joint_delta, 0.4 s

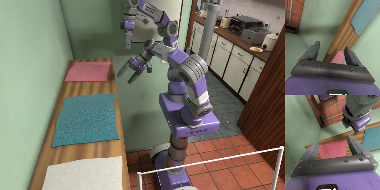R joints -46 17 -20 53 -13 112 28, 382 -110 1529, 12 6 -99, 12 99 7, 94. L joints 9 22 72 112 -75 80 9, 420 8 1378, 69 12 -71, 67 26 70, 80. Torso joints 386. Camera 488 837 1883, -16 -78 -60, -98 19 1

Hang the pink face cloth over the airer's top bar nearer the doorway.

R517475489497492502481500 L339639391531222474565500
